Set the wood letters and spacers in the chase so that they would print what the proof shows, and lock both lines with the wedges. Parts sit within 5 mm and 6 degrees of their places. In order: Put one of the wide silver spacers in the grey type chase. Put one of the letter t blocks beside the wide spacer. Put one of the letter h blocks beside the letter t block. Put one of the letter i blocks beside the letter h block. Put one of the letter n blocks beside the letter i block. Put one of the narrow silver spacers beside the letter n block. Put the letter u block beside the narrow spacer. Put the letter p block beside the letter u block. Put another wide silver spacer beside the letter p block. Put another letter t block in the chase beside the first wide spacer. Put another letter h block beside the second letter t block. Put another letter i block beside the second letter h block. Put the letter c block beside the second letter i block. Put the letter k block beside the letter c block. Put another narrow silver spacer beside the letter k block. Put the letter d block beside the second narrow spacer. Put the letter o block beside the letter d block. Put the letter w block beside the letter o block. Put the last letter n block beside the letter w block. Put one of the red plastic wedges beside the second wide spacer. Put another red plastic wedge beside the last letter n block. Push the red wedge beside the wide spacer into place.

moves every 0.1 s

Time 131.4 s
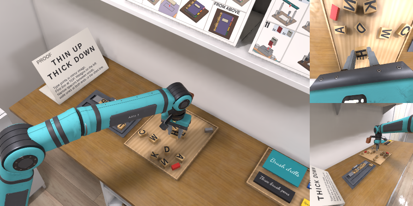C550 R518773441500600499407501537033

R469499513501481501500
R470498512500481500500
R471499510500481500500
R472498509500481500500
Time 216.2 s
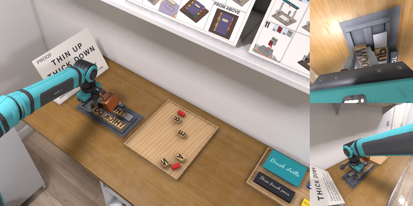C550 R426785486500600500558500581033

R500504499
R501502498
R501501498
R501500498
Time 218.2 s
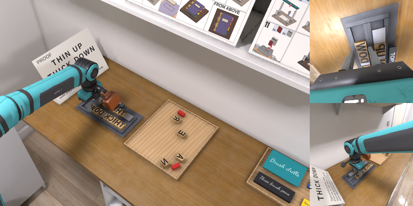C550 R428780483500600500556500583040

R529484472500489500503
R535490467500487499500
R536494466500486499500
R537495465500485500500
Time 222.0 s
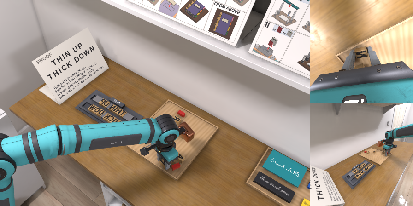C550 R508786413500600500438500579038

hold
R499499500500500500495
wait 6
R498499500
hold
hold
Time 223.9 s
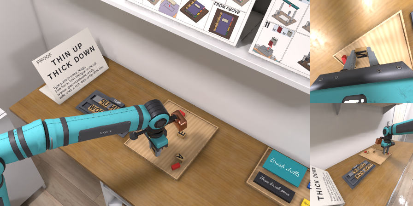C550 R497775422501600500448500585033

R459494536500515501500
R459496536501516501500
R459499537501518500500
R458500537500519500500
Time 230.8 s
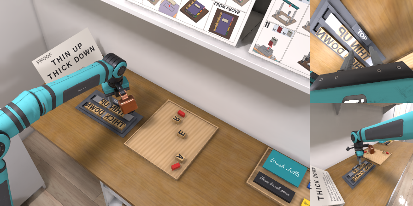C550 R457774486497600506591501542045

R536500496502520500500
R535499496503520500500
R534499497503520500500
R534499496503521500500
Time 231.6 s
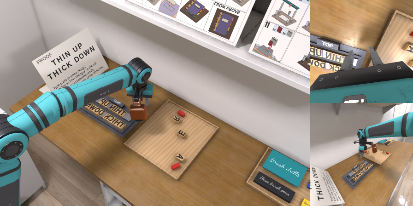C550 R484775484501599513599501488045

R538498497503520499500
R542498495503521499500
R546499495502521498500
R550499494502520498500
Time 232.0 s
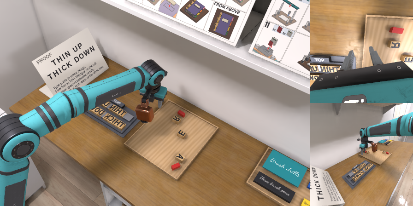C550 R500775483506599515592501461045

R552499495502519498500
R553501494502518498500
R551503494502516498500
R544506494501513499500
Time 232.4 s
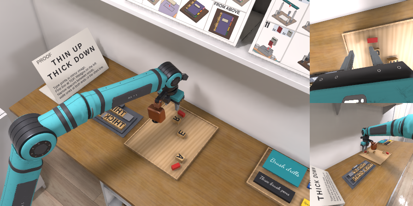C550 R521775481511598516580500440045

R535509495501510499500
R520513497
R508514498
R500515499500501499500
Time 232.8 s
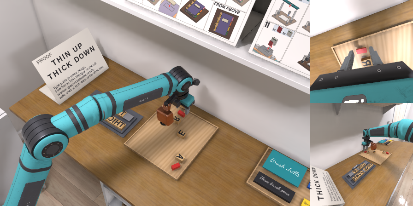C550 R530780480513598516575501434045

R499514500
R498511500
R499508500
hold
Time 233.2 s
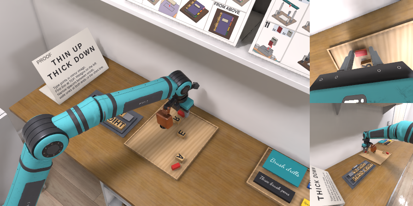C550 R530785480514598515574500433045

R499501499
hold
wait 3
R498498500
R498498501
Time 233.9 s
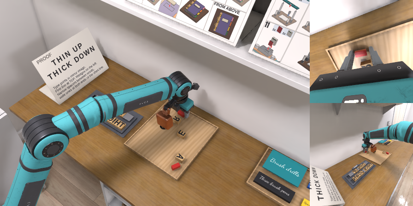C550 R530786480514598515574500433045

hold
R498498500
hold
hold
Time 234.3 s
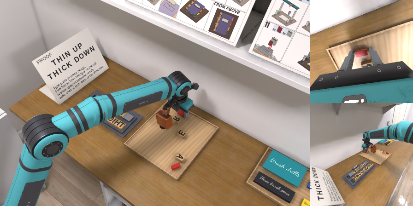C550 R530786480514598515574500433045

R499498500
R499498500500500500492
hold
R499498500500500500492
hold
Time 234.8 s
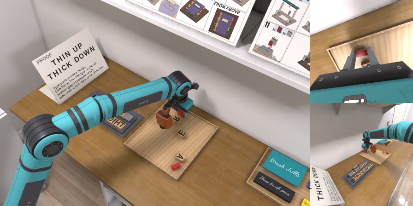C550 R530786480514598515574500433034

R499499500500500500492
hold
R499498499500500500492
hold
hold
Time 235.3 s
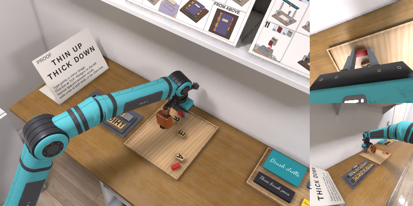C550 R530786480513598515574500433033

hold
R498492500
R498484500
R493476501500498499500
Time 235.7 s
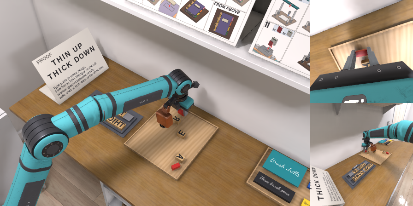C550 R530782480513598515574500433033

R486473503500495499500
R470476507500490500500
R457481511500485500500
R449487513500482500500
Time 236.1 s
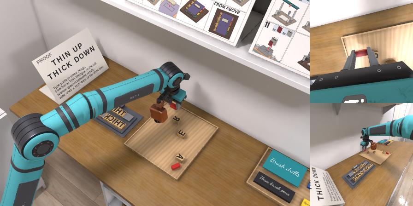C550 R518775483512598517583500445033

R448491513500480500500
R450495512500479501500
R452497511500479501500
R456498510500479501500
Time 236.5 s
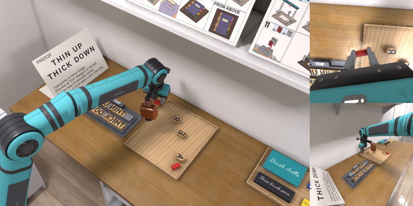C550 R500773488506598519595500469033

R458498510500479500500
R461499509500479500500
R462499509501480500500
R463499508500480501500
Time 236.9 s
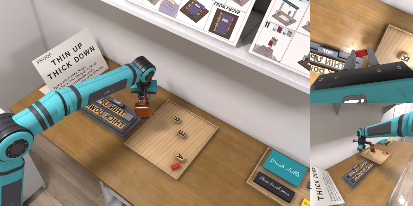C550 R485774491501598521600500496033

R464498508500479501500
R464498509500479500500
R464499508500479500500
R464499508500479500500
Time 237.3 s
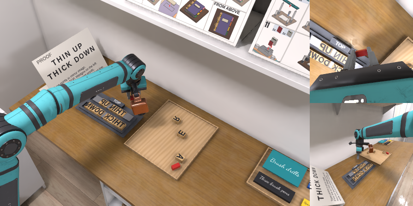C550 R472774494495598520597500524033

R464499507500479500500
R462498508500480500500
R460498508500480500500
R457499509500480501500
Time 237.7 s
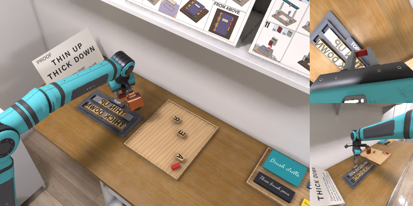C550 R457774497490598518587500550033

R454499510500479501500
R450500511501480501500
R448502510501481500500
R447505510500483500500
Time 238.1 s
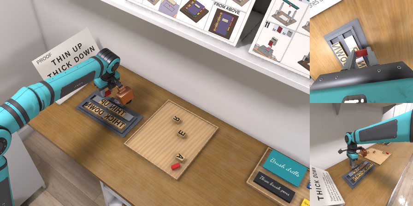C550 R438774501486598515571500570033

R448507511500484500500
R456511509500487501500
R467514506500490501500
R482515503
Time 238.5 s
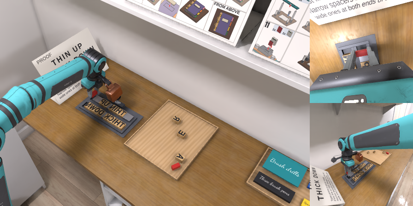C550 R423779504483598512559501581033

R492513501
R499509500
R500505500
hold
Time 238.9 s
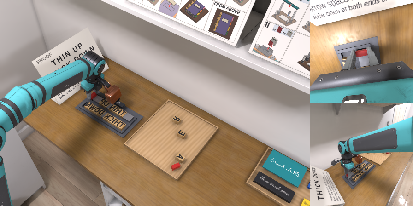C550 R422783504483598512558501581033

R500499499
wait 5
R500499499
hold
hold
R501500499
R501500500
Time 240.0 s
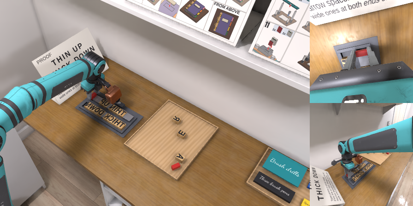C550 R423783504483598512558501581033

R501500500
R500500500
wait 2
R500499499
hold
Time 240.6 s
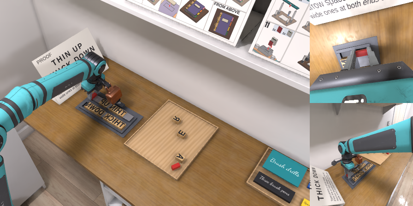C550 R423784505483598512558501581033

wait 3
R500499499
R500500499
R500502500
R500503500
R500503500
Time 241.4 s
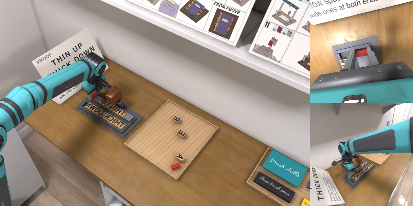C550 R423785505483598511558501581033

R500503499
R500502499
R500501499
R500500499
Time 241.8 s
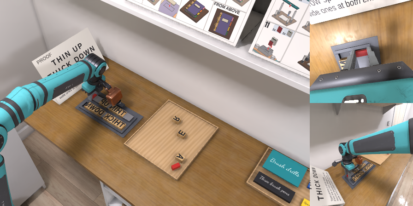C550 R423786505483598512558501581033

hold
hold
R500500499
R500501499
R500502499
R499503499
R499504499500500500500
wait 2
R499502499
R499500499
R499498499
R499497499
hold
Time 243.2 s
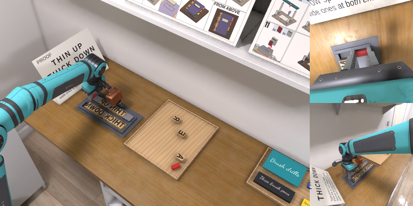C550 R423786505483598512558500581033

hold
R500498499
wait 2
R500501499500500500490
R499502499
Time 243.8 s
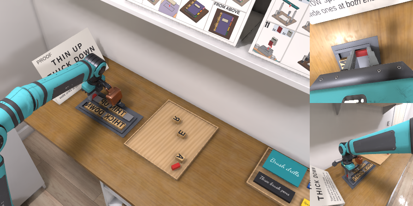C550 R423786504483598512558500581033

R499504499
R499504500
R499506500
R499508500
R499509500500500500500
R499510500
hold
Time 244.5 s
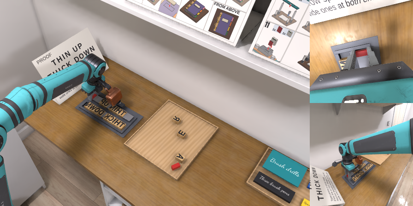C550 R423786504483598512558500581033

hold
R500508499
R500505499
R500502499
R500500499500500500514
R500499499500500500507
hold
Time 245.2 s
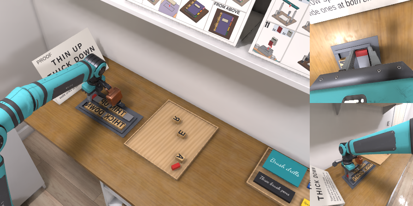C550 R423786504483598512558500581040

hold
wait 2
R499492499
R500485499500499500500
R504478495500497500500
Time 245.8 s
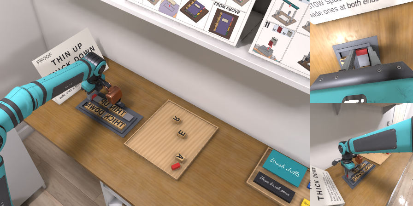C550 R423783504483598512558500582040

R510476489500494500505
R519480479500488499500
R526485471499483499497
R530490466499481498500
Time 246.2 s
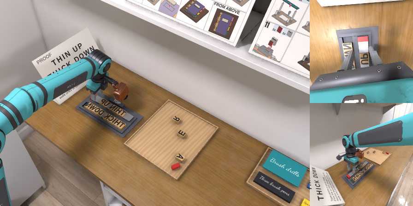C550 R431776496482598508543500590042

R530494466499480498500
R530495467499480498500
R529496469499480498500
R528497471499480498500
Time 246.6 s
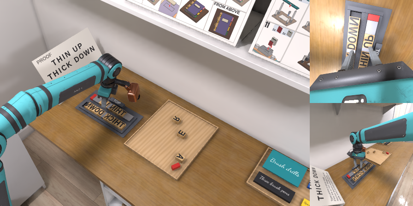C550 R443775484483598503518500598042

R525498472500480498500
R524499474500480498504
R523500475500480498500
R522500476499480498500
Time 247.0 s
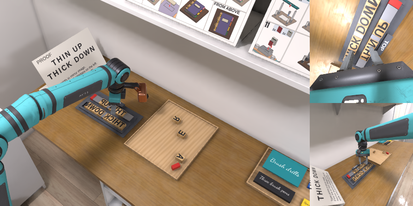C550 R453775475485599499491500600046

R520499476500480498497
R520498477500480498500
R519497478500480498500
R520498479500480498500
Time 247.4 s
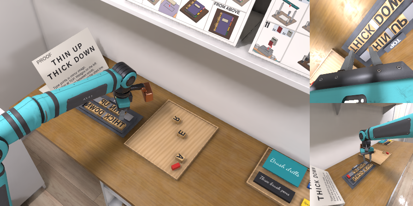C550 R461774467488599495465500594043

R519499480500480498500
R518500480501480498500
R518500480501480498500
R517499480501480499500
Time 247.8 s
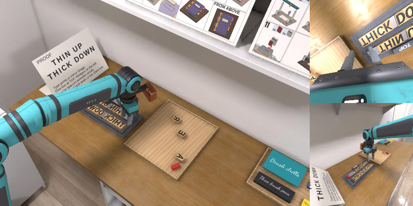C550 R468775459491599494441500581043

R518499480501480499500
R518499481501480499500
R517499481501481498500
R517499481501481498500
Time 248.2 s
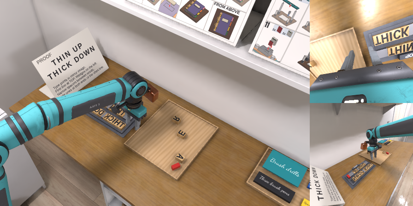C550 R475775452494600493422500563043

R517499480501480498500
R518498480501480499500
R518498480501480499500
R519498480501480499500
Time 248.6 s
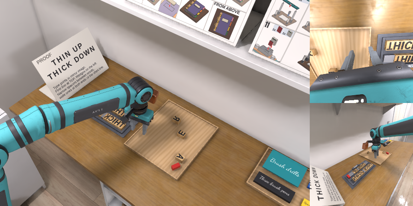C550 R483775445497600494408500539043

R520498479501480499500
R521498478502480499500
R522498476502480499500
R524498475501480500500
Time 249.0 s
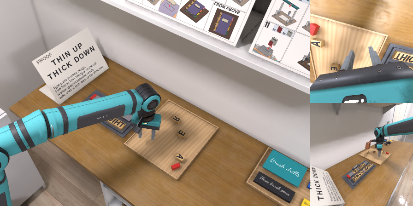C550 R491775436499600496401500513043

R526498474501480500500
R527499473501480500500
R528499471502481499500
R530500468501481499500
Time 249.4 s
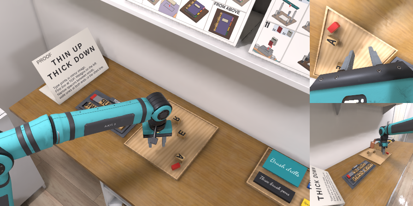C550 R502775426500600498401500487043

R533500465501480500500
R534502463501480500500
R534504463501481500500
R529507468501484500500
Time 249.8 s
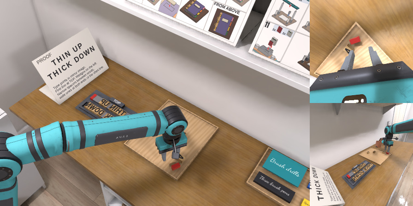C550 R516776413500600500408500462043

R522509475500488500500
R512511485500493500500
R505511493
R500508499
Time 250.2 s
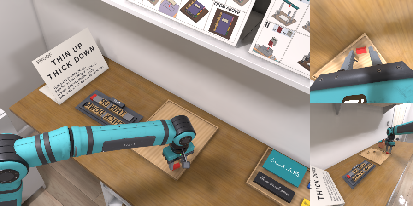C550 R521781408500600500411500454043

R499505500
hold
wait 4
R498498500
R498498501
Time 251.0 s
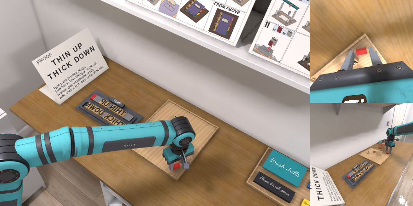C550 R521782408500600500411500454043

hold
hold
hold
R498500499
R499501499
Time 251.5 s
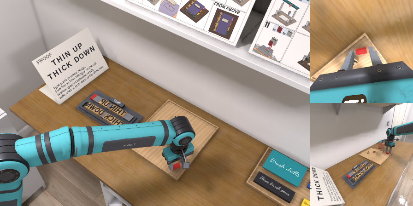C550 R521782408500600500411500454043

R499503500
R499505500
R499506500
R499505500
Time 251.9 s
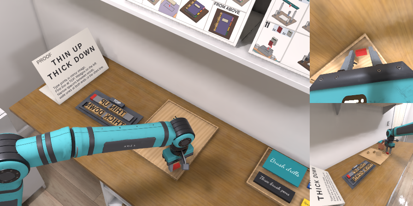C550 R521784408500600500411500454043

R499504500
hold
R498501500
hold
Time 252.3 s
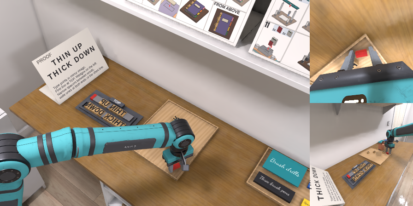C550 R521786408500600500411500454043

hold
hold
R499498499500500500460
R499498499500500500460
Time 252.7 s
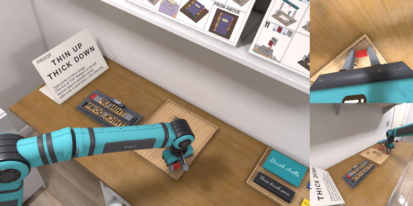C550 R521786408500600500411500454033

R499498500500500500463
hold
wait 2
R499492499
R499485500
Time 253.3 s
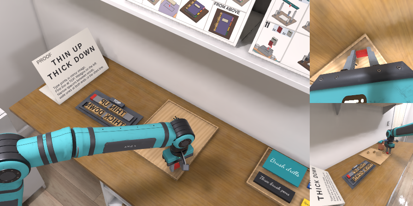C550 R521785408500600500411500454033

R495476503500502500500
R490473507500505500500
R480476515500511500500
R471483523500516499500
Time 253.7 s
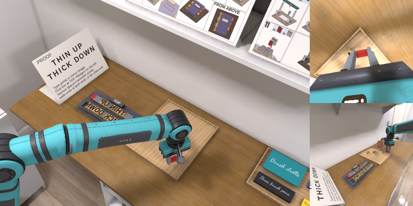C550 R516776412500600500407500463033

R465489527500519500500
R463492528500520500500
R464495527501520500500
R465497526501520500500
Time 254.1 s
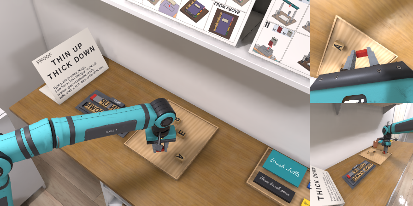C550 R503774422500600500401500489033

R468497526501520500500
R470498525500520500500
R472498523500520500500
R472498522500520500500
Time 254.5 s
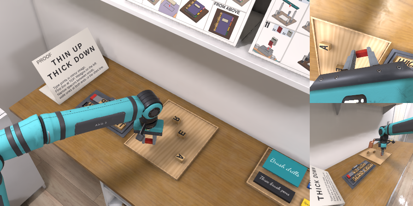C550 R492774431500600499401500516033

R474498520501520500500
R475498519501520500500
R477498519501520500500
R477499519500520500500
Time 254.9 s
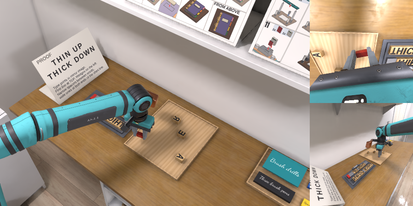C550 R482773439500600500409500542033

R477499519500520500500
R477499518500520500500
R478499517500520500500
R478499517500520500500
